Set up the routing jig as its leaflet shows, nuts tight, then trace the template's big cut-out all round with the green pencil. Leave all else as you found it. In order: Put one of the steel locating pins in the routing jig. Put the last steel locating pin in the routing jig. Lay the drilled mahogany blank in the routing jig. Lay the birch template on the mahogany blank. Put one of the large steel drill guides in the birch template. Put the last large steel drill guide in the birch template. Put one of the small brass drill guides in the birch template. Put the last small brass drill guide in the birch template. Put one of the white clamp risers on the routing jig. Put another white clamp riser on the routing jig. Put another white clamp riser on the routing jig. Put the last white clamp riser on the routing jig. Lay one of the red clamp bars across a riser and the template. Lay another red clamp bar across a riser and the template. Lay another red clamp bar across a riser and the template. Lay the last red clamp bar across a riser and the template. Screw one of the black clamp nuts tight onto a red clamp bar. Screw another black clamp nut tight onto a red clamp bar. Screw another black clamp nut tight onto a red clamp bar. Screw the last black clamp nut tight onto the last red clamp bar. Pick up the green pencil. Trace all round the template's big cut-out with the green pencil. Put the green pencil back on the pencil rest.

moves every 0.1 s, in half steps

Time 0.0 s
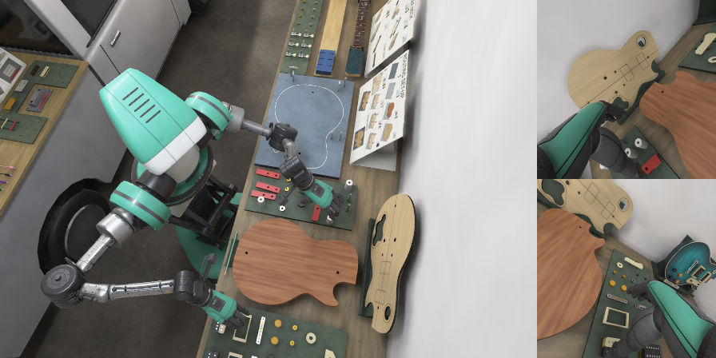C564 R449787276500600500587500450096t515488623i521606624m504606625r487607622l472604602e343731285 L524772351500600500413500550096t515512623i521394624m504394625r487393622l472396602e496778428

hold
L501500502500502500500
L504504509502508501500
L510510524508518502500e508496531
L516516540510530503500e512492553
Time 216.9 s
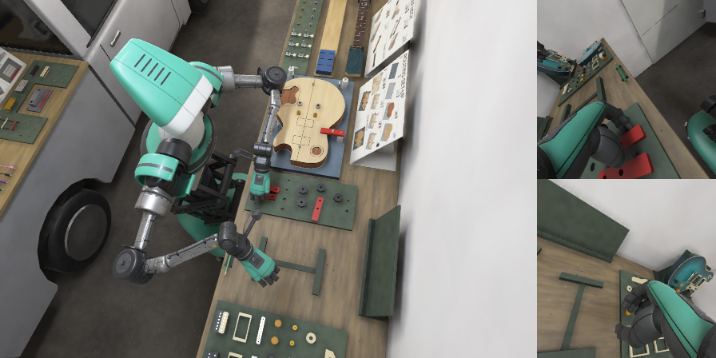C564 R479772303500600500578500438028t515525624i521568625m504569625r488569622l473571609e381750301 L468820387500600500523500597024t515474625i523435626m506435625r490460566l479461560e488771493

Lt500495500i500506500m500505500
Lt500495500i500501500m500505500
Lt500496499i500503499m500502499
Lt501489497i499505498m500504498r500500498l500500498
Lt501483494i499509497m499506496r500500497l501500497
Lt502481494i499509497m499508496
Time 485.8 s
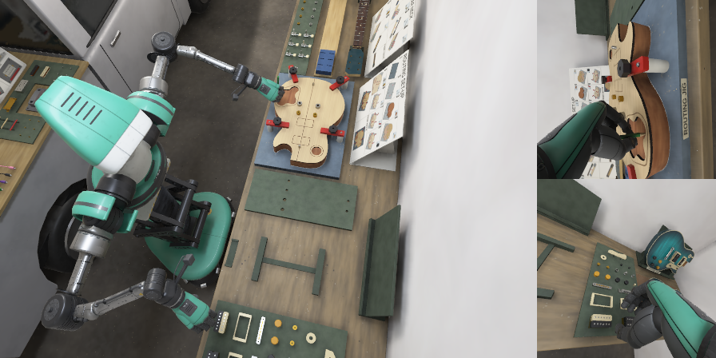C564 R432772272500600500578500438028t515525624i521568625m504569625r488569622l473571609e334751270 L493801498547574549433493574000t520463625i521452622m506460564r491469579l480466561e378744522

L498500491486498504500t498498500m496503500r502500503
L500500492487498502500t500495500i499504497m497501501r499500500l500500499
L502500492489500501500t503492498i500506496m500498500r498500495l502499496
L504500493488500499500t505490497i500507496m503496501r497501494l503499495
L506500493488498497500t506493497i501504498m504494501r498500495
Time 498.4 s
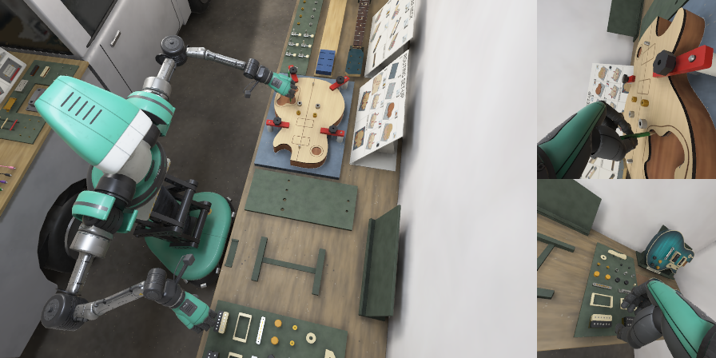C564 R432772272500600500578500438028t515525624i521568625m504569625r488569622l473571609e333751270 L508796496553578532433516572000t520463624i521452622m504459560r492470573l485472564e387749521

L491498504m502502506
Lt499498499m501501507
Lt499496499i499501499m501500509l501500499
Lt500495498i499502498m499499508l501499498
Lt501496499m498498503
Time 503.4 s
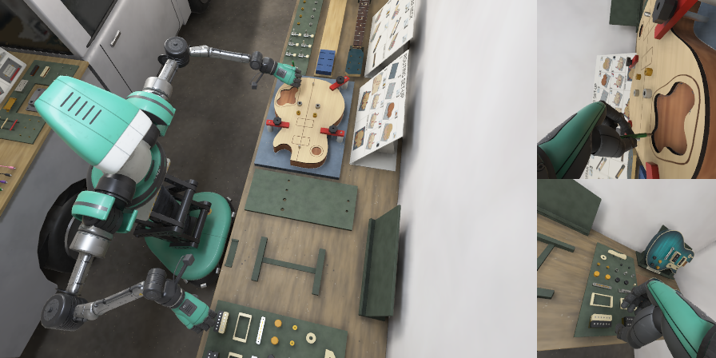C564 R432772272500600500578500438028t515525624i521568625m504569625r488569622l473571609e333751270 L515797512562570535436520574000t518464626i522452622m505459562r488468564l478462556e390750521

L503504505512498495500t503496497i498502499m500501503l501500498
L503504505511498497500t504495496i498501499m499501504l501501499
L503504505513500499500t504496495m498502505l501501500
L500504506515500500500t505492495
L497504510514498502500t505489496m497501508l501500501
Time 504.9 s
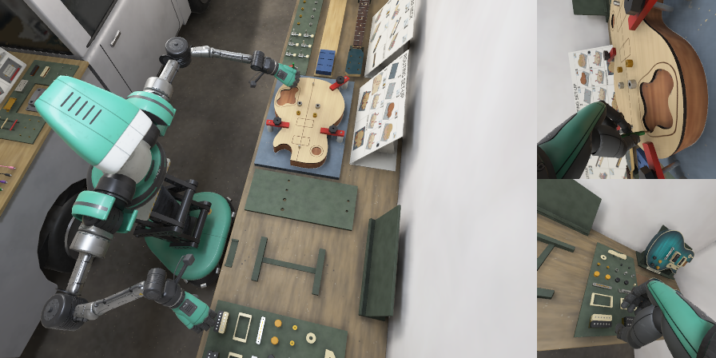C564 R432772272500600500578500438028t515525624i521568625m504569625r488569622l473571609e334751270 L512798516550569553433491574000t527460624i521454620m507461562r488468563l479461553e391751520

Lt496490497i499501501m496500506l500503504
Lt495490497i499500500m497498507l500502504
Lt496492497m498497507l500502503
L502502501499500502500t499493497i500501498m499497507l501500500
L499502498498500506500
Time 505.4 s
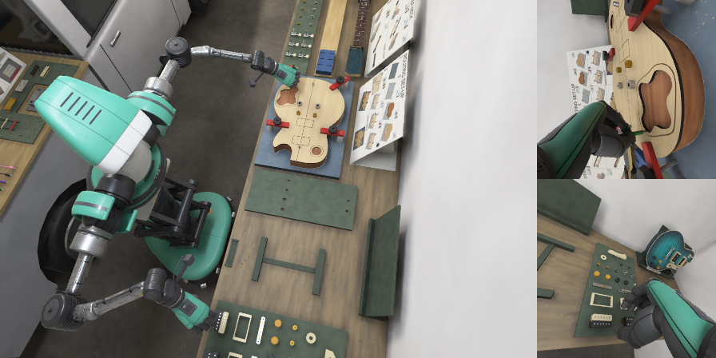C564 R432772272500600500578500438028t515525624i521568625m504569625r488569622l473571609e333751270 L512798516549569553433490574000t520457623i519450622m503459563r488468565l478464557e391751520

L495500496497500510500t505496498i502504498m504502501l501498497
L491502493495498509500t506496498i501506497m504503499
L490502491496498507500t508495498i500510496m504505498
L488502490496500505500t507494498i499510496
L489500488m499503502
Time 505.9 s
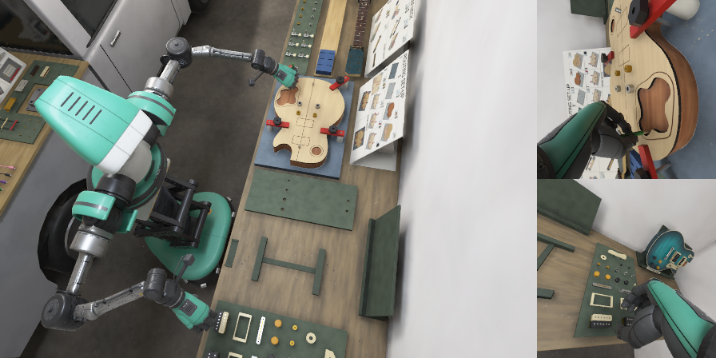C564 R432772272500600500578500438028t515525624i521568625m504569625r488569622l473571609e333751270 L510798514544574551433488574000t524459624i521453621m508461562r488468562l479462554e392751520

L488500490503500497500t502493497i500505497m496501504
L486502490505500491500t498492497i499500500m496498507
L485500494505502489500t496491497i500498500m496497506
L487500496503502490500t494491497i499497501m497496506
L487502501501502490500t495492497m498496506
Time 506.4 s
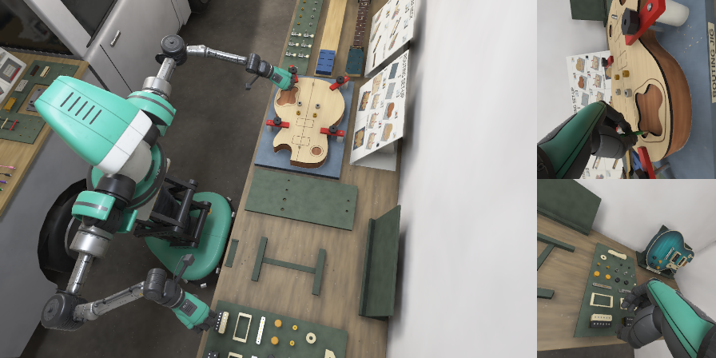C564 R432772272500600500578500438028t515525624i521568625m504569625r488569622l473571609e333751270 L506798512549569553433490574000t522458623i521450622m504459563r488468564l479462554e387748521

L484502504501502490500t497494498i499503498m500497506
L482502503t500494499i499506497m502500506
L483502501499500502500t504495499i500510495m503503504
L485502502500498506500t507496499i500514493m504504502
L485504500500498508500i501508497m500504500
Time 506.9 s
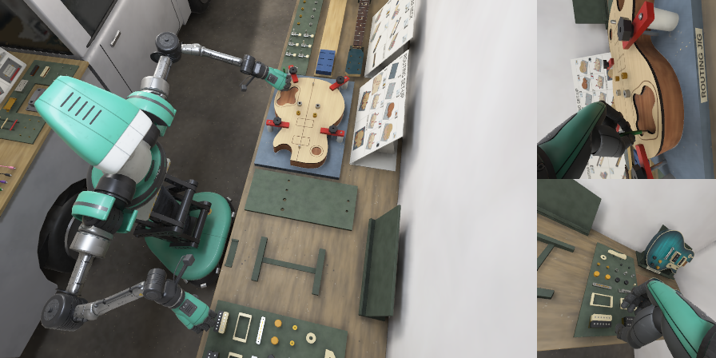C564 R432772271500600501578500438028t515525624i521568625m504569625r488569622l473571609e333751270 L502798512551568553433492574000t520457624i520449622m507458563r488469563l479462554e382745522

L488504499497498510500t507494498i500510496m498505500
L488502499497498512500t505493497i500506498m496503500
L490502497497500512500m496502503
L491500495495500509500t501492497m497500506
L493500494493498509500t499492497i498505497m498498508
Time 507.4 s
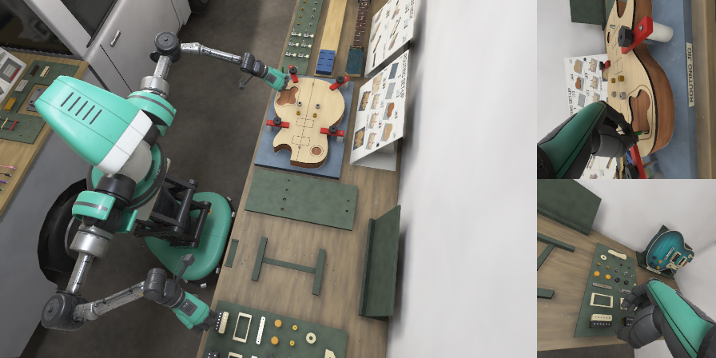C564 R432772272500600500578500438028t515525624i521568625m504569625r488569622l473571609e333751270 L498799512544574552434488574000t525459624i521453622m503462561r488468564l479462554e382744522

L495500494491498508500i498504498m501498508
L498502493490500507500i499504497m502497507
L498502491490500507500i501503497m503498507
L498502491490498505500t501493498m503499506
L500502492489498503500i501504497m502501505
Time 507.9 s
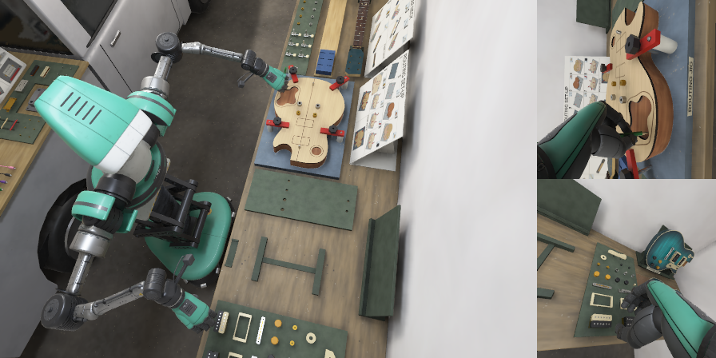C564 R432772272500600500578500438028t515525624i521568625m504569625r488569622l473571609e333751270 L497799509538580545433490574000t522458624i520451621m507458564r488468563l479462554e383745522

L501502490491500502500t502493498i501506497m500503504
L501502488494500500500t504492497i500508498m498504502
L502502484t504492497m497504500
L501502484502500501500
L499502483506500500500
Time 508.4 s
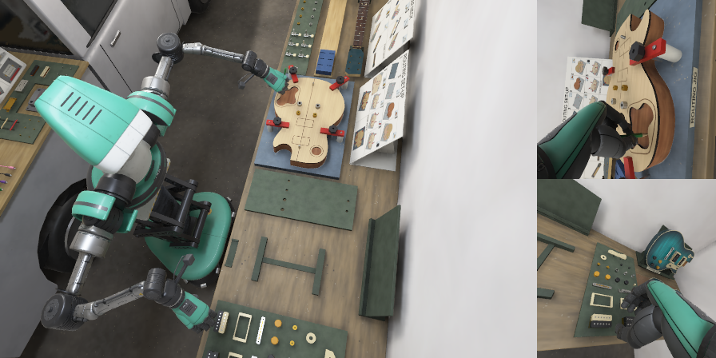C564 R432772272500600500578500438028t515525624i521568625m504569625r488569622l473571609e333751270 L498800506538583541433493574000t522460625i522454621m506461563r488469563l479462554e384746522

L499502483507500498500
L495502482509500496500
L490502483509502496500t502491497i499498500m500497503
L490502485509502496500t501492497i499497499m500495504
L489502487507500496500t500492497i499496499m499495504
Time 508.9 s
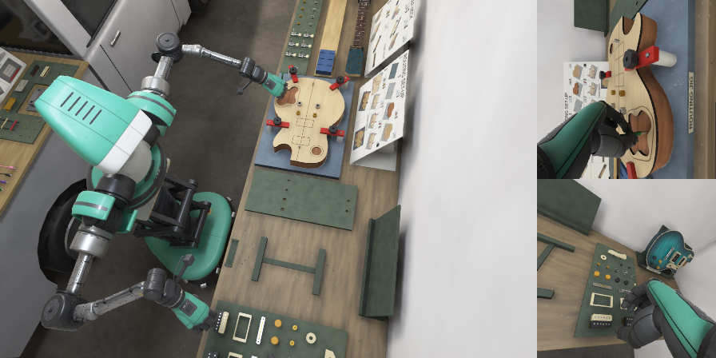C564 R432772272500600500578500438028t515525624i521568625m504569625r488569622l473571609e333751270 L496800501540578548434489574000t524459624i521451622m506459562r488469563l479462554e383745522

L487502488503500497500t500493498i498500499m499497506
L488502490i499504499m499501506
L490502491499500502500i500508499m499502505
L492504491495500503500t501495498m499504503
L496504493493500504500i501510497m500505501
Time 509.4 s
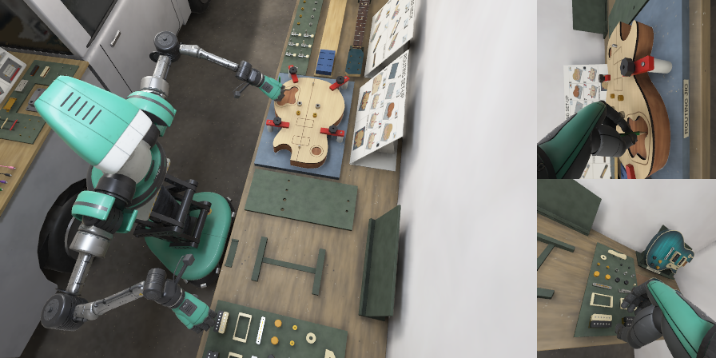C564 R432772272500600500578500438028t515525624i521568625m504569625r488569622l473571609e333751270 L494800499541577549433488574000t523457624i520448623m505458564r488468563l479462554e382744522

L498502493490498505500t502493497i500513494m500505500
L500500494488498505500i499514492m501505499
L500498492487500502500i498510494m501503500
L502498492485500500500i498506496m500501503
L504500495488498499500i499504496m499499504
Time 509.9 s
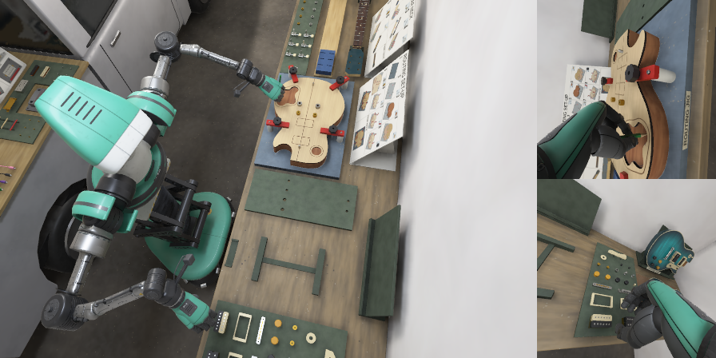C564 R432772272500600500578500438028t515525624i521568625m504569625r488569622l473571609e333751270 L493800496538584540433495574000t522461625i520454621m507462562r488469563l479462554e382744522

L504500495488498497500t503489496i500502497m498497505
L504500493489500495500t503491497i500501498m498496506
L506500493491500493500i501500500
L506502493491500493500t501493498i501502501
L508502494492500491500i501505500m499501506
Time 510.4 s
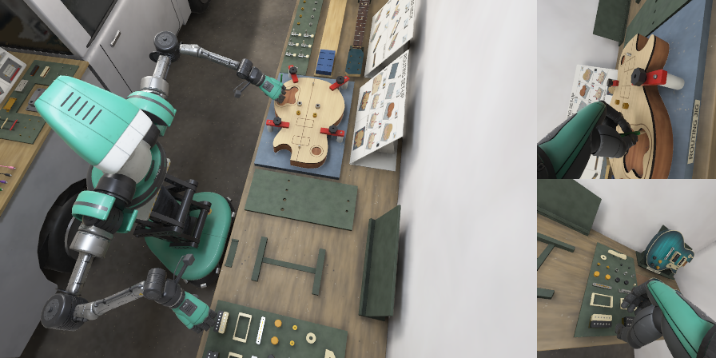C564 R432772272500600500578500438028t515525624i521568625m504569625r488569622l473571609e333751270 L495800494541585533433504574000t524458624i520451621m505458563r488468564l479462554e381744522

L509502492492500491500t501493498i500507499m500502505
L510502493495500490500i500508497m500503504
L510502495495500488500i499509496m501503504
L509502496497500489500
L507502496499500487500
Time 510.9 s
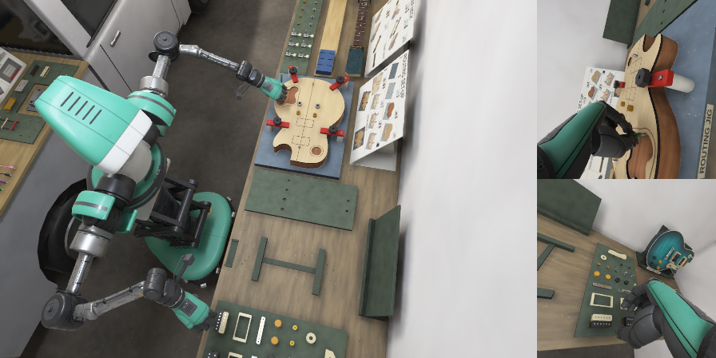C564 R432772272500600500578500438028t515525624i521568625m504569625r488569622l473571609e333751270 L497800493549582528434515573000t522462625i522453622m506459561r488469564l479462554e381744522

L507502498499498487500
L506502500501500490500
L508502502503500490500
L509502505503500490500
L514504508i499498499m498501504
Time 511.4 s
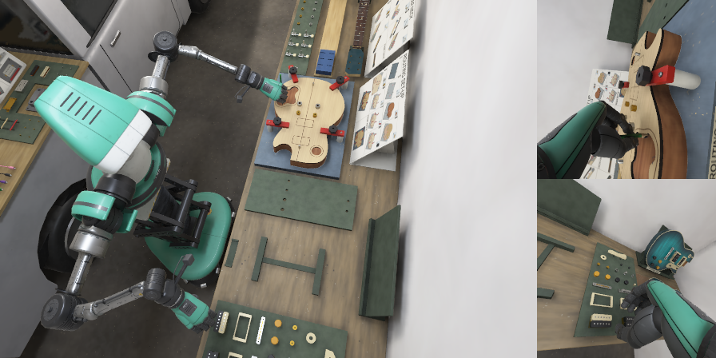C564 R432772272500600500578500438028t515525624i521568625m504569625r488569622l473571609e333751270 L499800493557577529435520573000t522463625i522455622m507459560r488469564l479462555e380744522

L518504511i499493501m497502506
L519504512499498504500i499492501m496501508
L522504510498500508500i498495500m497500509
L523504509497500510500i499502499
L520502504497500510500t505489497i500505499m498500510
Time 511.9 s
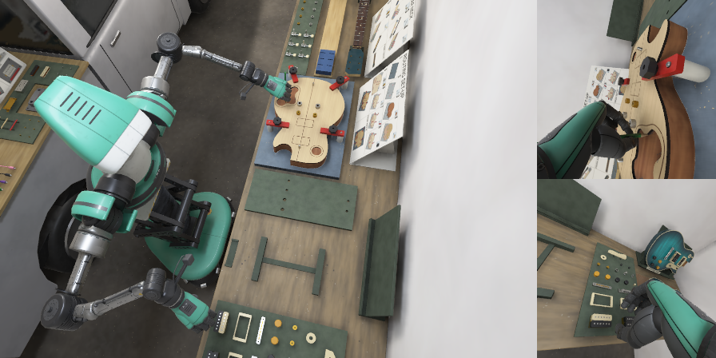C564 R432772272500600500578500438028t515525624i521568625m504569625r488569622l473571609e333751270 L503800496553580528434518573000t521463625i520448622m505458560r488468566l478462555e384746522

L519504499500500508500
L518504495502500509500
L519504491500500508500
L520504489501500504500
L515504490500500500500
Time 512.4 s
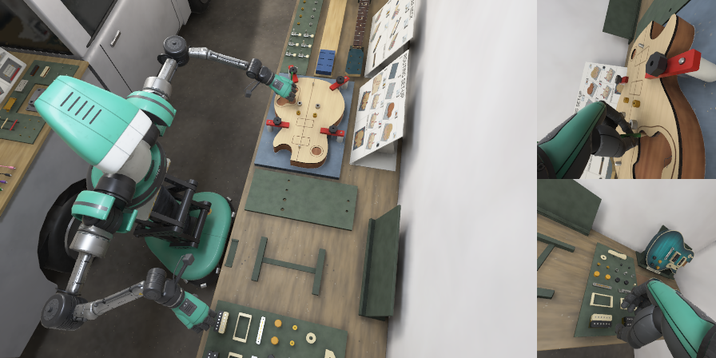C564 R432772272500600500578500438028t515525624i521568625m504569625r488569622l473571609e333751270 L507801495547583529433513573000t521462626i521451622m504458561r488468567l479462555e390750521

L513506491499500496500
L513506491498500491500t503489497i500503499m503503504
L512506495499500489500i499504498
L511506497499500487500i499505498m504503504l500500499
L510506501502498486500i500502499m502502505
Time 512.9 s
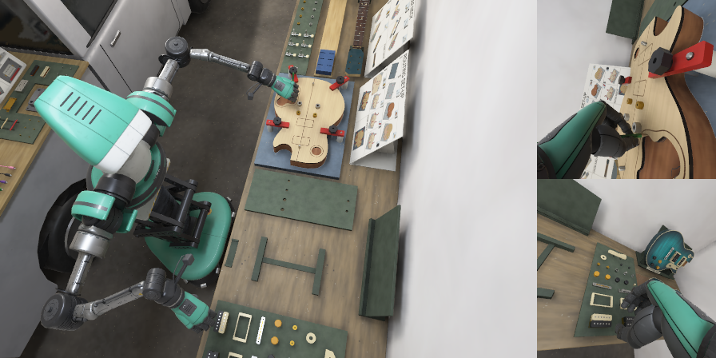C564 R432772272500600500578500438028t515525624i521568625m504569625r488569622l473571609e333751270 L510800494554580528434518573000t522464626i520453621m508458560r488469566l479462554e391750521

L510506503504498487500t503487496i500501500m499502507
L508508502505500489500m496501508
hold
hold
L504508501501500498500t503488496i500501499m497502506l502500501
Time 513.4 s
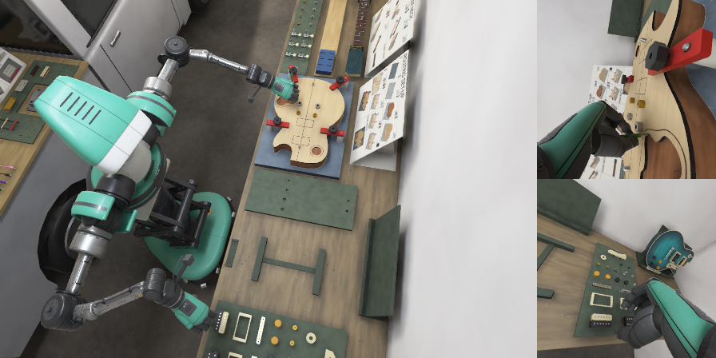C564 R432772271500600501578500438028t515525624i521568625m504569625r488569622l473571609e333751270 L511800494559575531435521573000t521463626i520452622m506458560r488469566l478462554e390750521

Lm497501507
L504506501m498501507l503499501
Lt505489497
Lm499501508l501499500
Lt506488496m500501508l500500499
hold
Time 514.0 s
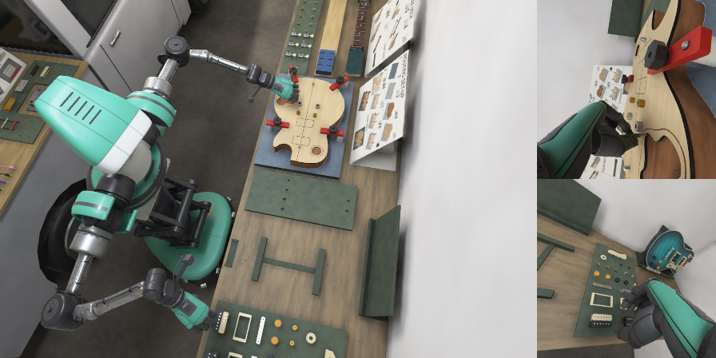C564 R432772272500600500578500438028t515525624i521568625m504569625r488569622l473571609e333751270 L512800495560574531436521574000t521463626i520451622m505458561r488468566l479462555e390750521

hold
hold
hold
Lt504488496m500503504r500499509l501500507
Lr500499510
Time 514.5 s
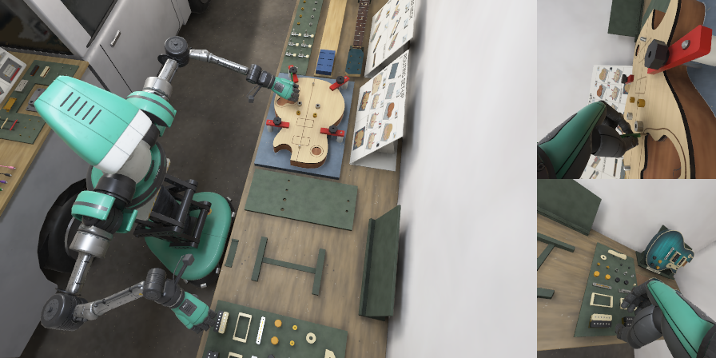C564 R432772272500600500578500438028t515525624i521568625m504569625r488569622l473571609e333751270 L512801495560574531436521574000t522461625i520451622m505458562r488468567l479463556e390750521

Lm500503503r500498510l502499507
Lm500503503r501496510l502498508
Lm499503503r501496510l502497508
Lt505489496m499503503r501495510l501497508
Lr500494510l499497508
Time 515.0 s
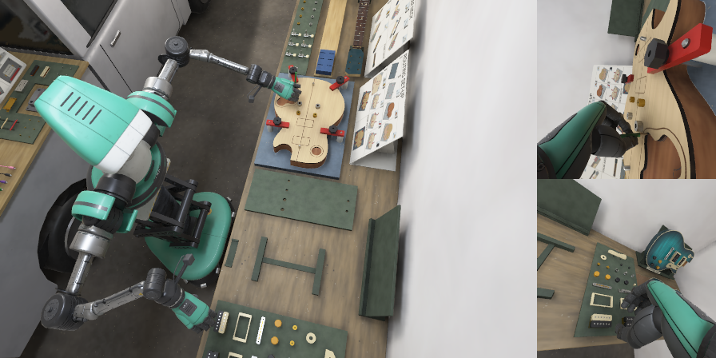C564 R432772272500600500578500438028t515525624i521568625m504569625r488569622l473571609e333751270 L512801495560574531436521574000t522461625i520451622m505461565r489464585l480460570e390750521

hold
hold
Lt503490496m501497498r500505501l503505500
Lr500507499l502505499
Lm502496497r500507499l502506499
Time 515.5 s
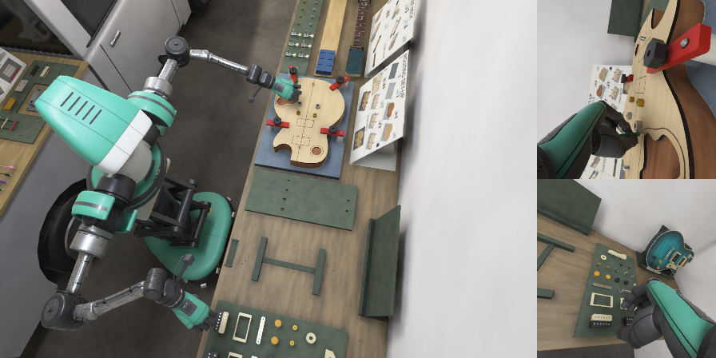C564 R432772272500600500578500438028t515525624i521568625m504569625r488569622l473571609e333751270 L512801495560574531436521574000t522461625i520450622m505460563r489464592l480462575e390750521

Lm501497498r500505501l502506499
Lm501498500r500500504
Lm499501502r500498506l503503501
Lm498503504r500496507l502498505
Lm497503504r501497506l500494509
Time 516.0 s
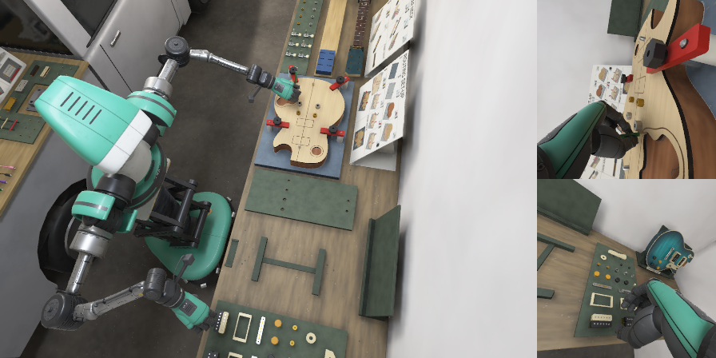C564 R432772272500600500578500438028t515525624i521568625m504569625r488569622l473571609e333751270 L512801495560574531436521574000t522461625i520450622m506458562r489466597l482467577e390750521

Lm497502505r501498506l499494509
Lm498502505r500498505l498494509
Lm500502503r500498505l497494508
Lm503501500r500498505l498496506
Lm504499496r500498505l500500503
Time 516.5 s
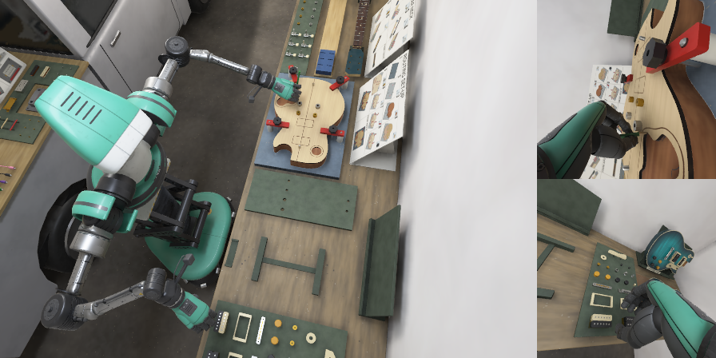C564 R432772272500600500578500438028t515525624i521568625m504569625r488569622l473571609e333751270 L512801495560574531436521574000t522461625i520450622m504462568r490462606l479458591e390750521

Lm504498494l502505500
Lm503498494
Lm501498496l502506499
Lm498498498l502506499
Lm496499502l502504500
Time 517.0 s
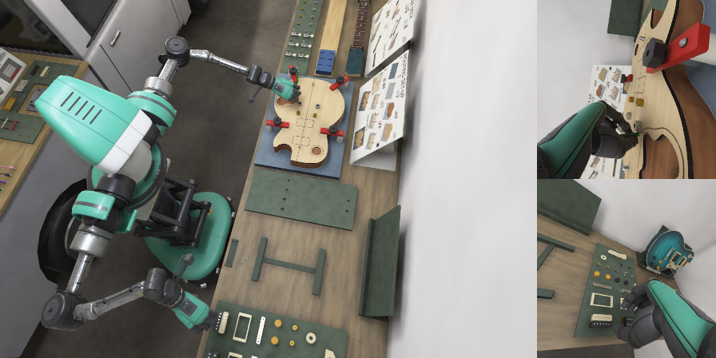C564 R432772272500600500578500438028t515525624i521568625m504569625r488569622l473571609e333751270 L512801495560574531436521574000t522461625i520450622m507458560r490461609l481464592e390750521

Lm496500506l500499503
Lm497500508l498494505
Lm498500509l498493503
Lm501501507l498495501
L501496496504500501500m503502503l497495500
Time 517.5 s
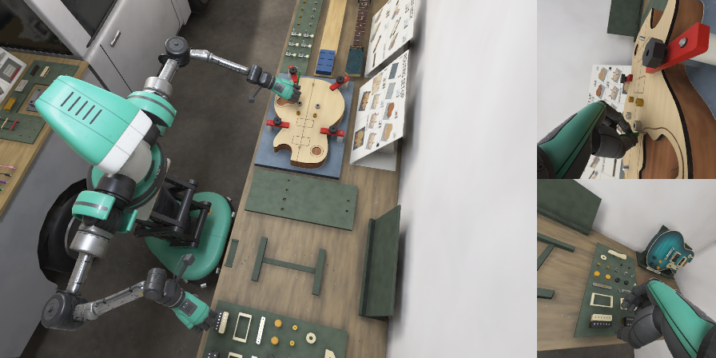C564 R432772272500600500578500438028t515525624i521568625m504569625r488569622l473571609e333751270 L512801495560574531436521574000t523460624i520450622m503459568r490461609l479458596e390750521

L497494495512498503500m503503498l499498499
L495492494518498503500t502490497m504502493l501501497
L495490496520498502500m504499492l503506495
L497490497516496502500m503499492l503506497
L499494498508498500500m500498494l501503500
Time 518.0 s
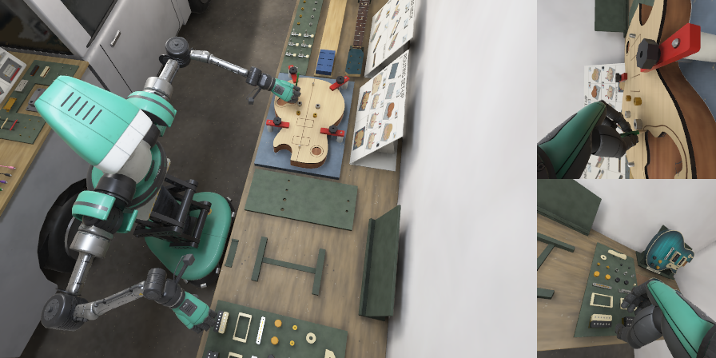C564 R432772272500600500578500438028t515525624i521568625m504569625r488569622l473571609e333751270 L511800494557570542434509575000t524460624i521449622m509460561r490461609l480461592e391751521

L501502502496502499500m496498498
Lm496498503
L499502502m496500508l500499501
Lm497501508l500499501
Lm498500509l500499501
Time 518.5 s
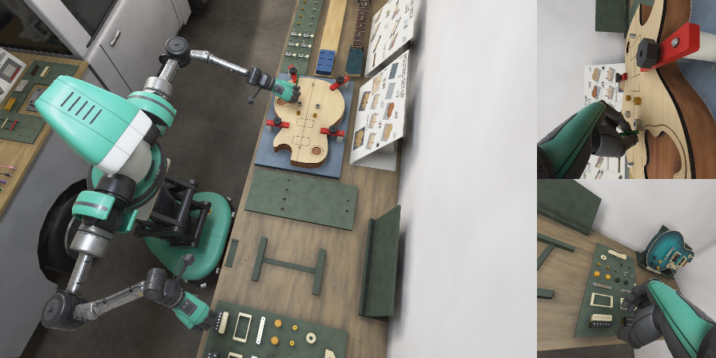C564 R432772272500600500578500438028t515525624i521568625m504569625r488569622l473571609e333751270 L511800495558571541435510575000t523459624i521449622m504459564r490461609l480461594e391750521

Lm500500508
L499496496i500505498m503501505
L495494494504498499500i500507497m503502500l501501499
L495494494i500509496m504501495l502502498
Li499510495m504500492l502503497
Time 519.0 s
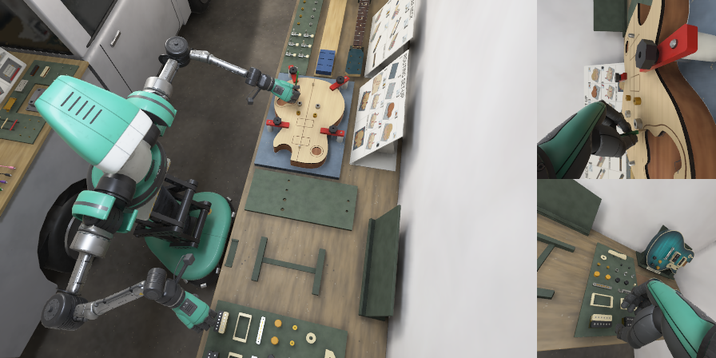C564 R432772272500600500578500438028t515525624i521568625m504569625r488569622l473571609e333751270 L510800495557570543434509575000t523458624i521452622m506461567r490461609l480461594e390750521

Li499509496m503499491
Li499503499m500498494l500500499
Li500500499m498499500l499498502
L500498500i500499500m497500504r500499499
L500488500l499498503
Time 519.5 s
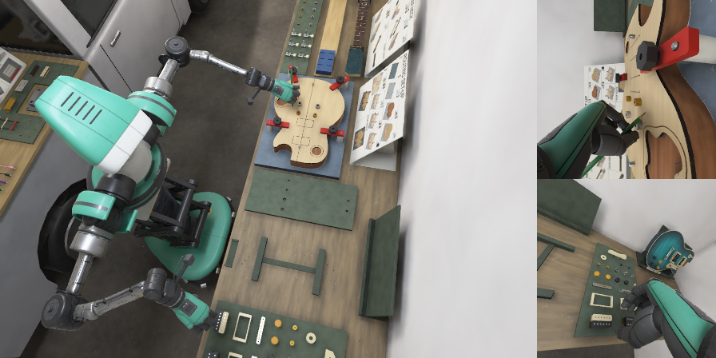C564 R432772272500600500578500438028t515525624i521568625m504569625r488569622l473571609e333751270 L510799494557570543434509575000t528455623i521452621m507459561r490461609l481461594e390750521

L501476498i500501500
L499470498m500500502
L498470499
L500468500
L502470501
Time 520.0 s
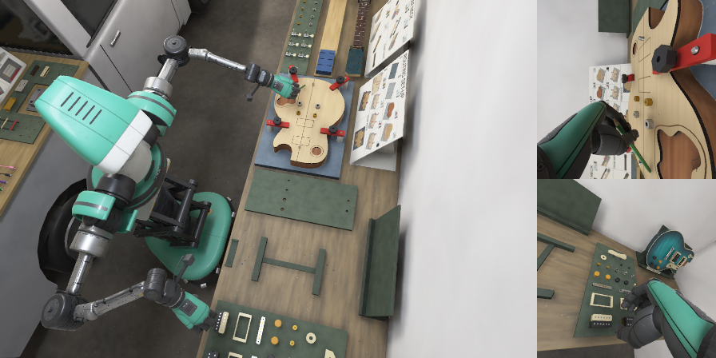C564 R432772272500600500578500438028t515525624i521568625m504569625r488569622l473571609e333751270 L510792494558570543434509575000t529453622i521451622m506460564r490460608l480460596e389749521

L502470501
L502470501
L501472498
L501472498
L500482500
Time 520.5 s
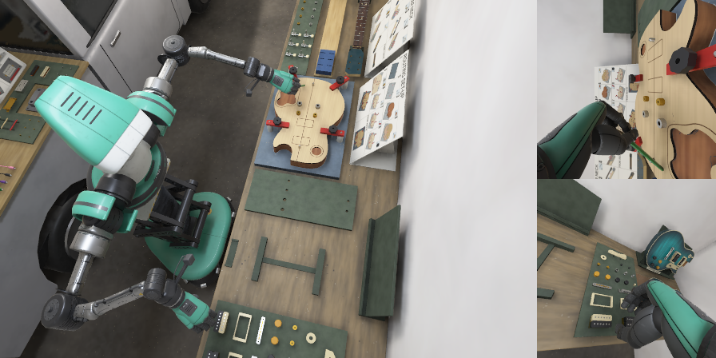C564 R432772272500600500578500438028t515525624i521568625m504569625r488569622l473571609e333751270 L511784494558570543434509575000t529452622i521451622m506460564r490460608l480460596e389749521

L500494500
L500498500
hold
Lr500505494l500504495
Lr500511489l501509491
Lr501510489l501509491
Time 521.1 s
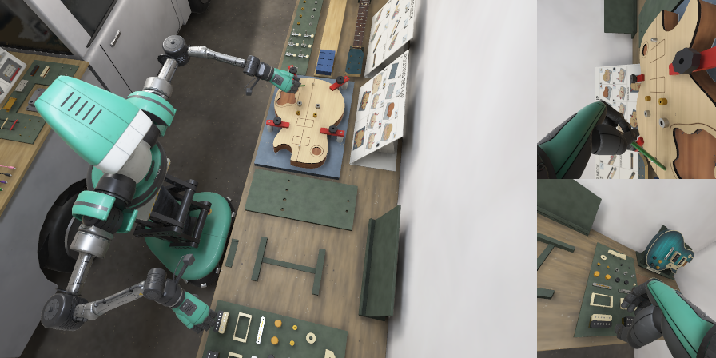C564 R432772272500600500578500438028t515525624i521568625m504569625r488569622l473571609e333751270 L511783494557570543434509575000t531452622i521451622m506460564r489463605l480462593e389749521

Lr502509489l502507490
Lr502508488l503506490
Lr502506489l503504491
Lr501503491l503502493
Lr500501494l501500495
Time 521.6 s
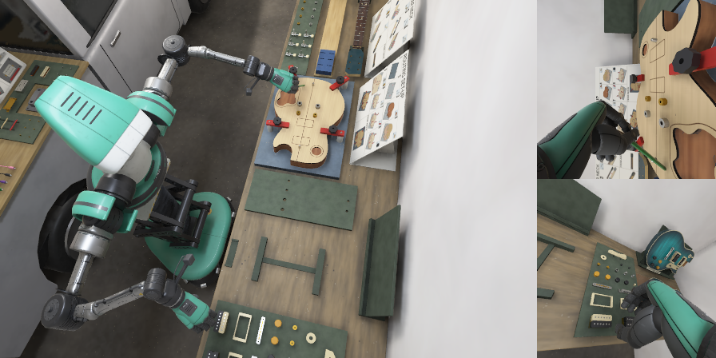C564 R432772272500600500578500438028t515525624i521568625m504569625r488569622l473571609e333751270 L511783494557570543434509575000t531452622i521451622m506460564r492477586l484473577e389749521

Lr500500494l501499496
Lr500499495l500499496
Lr500499495l500499496
Lr500499495l500499496
Lr500499495l500499496
Lr500498495l500499496
L498500499r499498496l499499496
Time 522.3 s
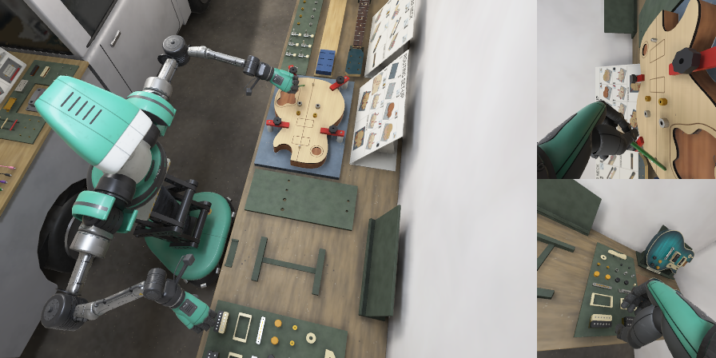C564 R432772272500600500578500438028t515525624i521568625m504569625r488569622l473571609e333751270 L511783494557570543434509575000t530452622i521452622m506460564r492475574l483471566e389749521

L498504499499498502500r499498496l499498496
L497506497497498503500r499498496l499498497
L497508495494498507500r500498496l500498497
L495510494491496508500r500497496l500498496
L495512494489494509500r500497496l500498496
